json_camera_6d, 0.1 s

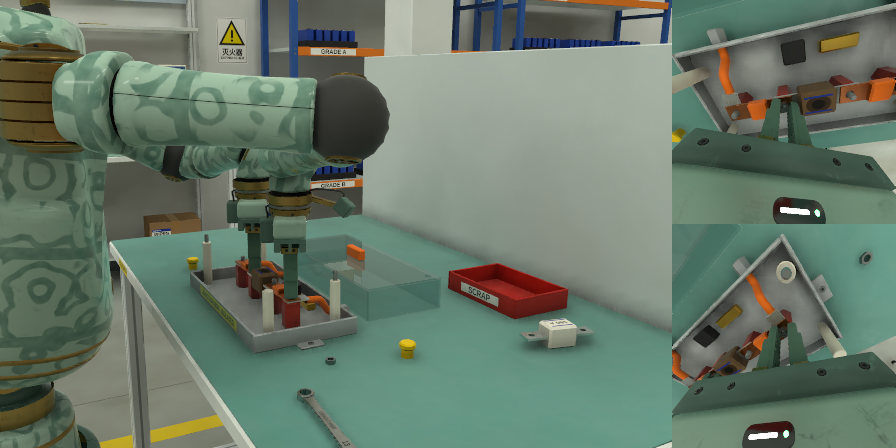R -70 100 1012, 0 97 23, 5 23 -97, 12. L -143 71 1146, 0 98 22, 6 22 -97, 12. Base. Camera 392, 0 -97 -22
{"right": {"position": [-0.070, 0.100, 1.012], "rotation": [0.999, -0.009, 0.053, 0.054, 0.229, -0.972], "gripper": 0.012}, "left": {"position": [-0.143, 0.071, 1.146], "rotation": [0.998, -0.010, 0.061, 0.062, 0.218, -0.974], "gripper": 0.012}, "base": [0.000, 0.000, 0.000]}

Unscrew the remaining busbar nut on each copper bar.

{"right": {"position": [-0.070, 0.101, 1.011], "rotation": [0.843, -0.117, 0.526, 0.538, 0.187, -0.822], "gripper": 0.000}, "left": {"position": [-0.142, 0.070, 1.148], "rotation": [0.843, -0.116, 0.525, 0.538, 0.185, -0.822], "gripper": 0.000}, "base": [0.000, 0.000, 0.000]}
